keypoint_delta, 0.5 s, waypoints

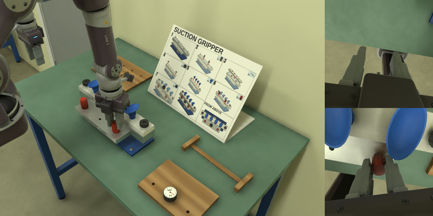R -153 710 746, 0 100 0, 93 0 -37, 24. L -467 626 1005, 0 100 0, 71 0 -70, 44. Base. Camera 838, 0 65 76, 100 0 0

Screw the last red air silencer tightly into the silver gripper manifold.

R500502499487499506514499494 L500500500 B500500500
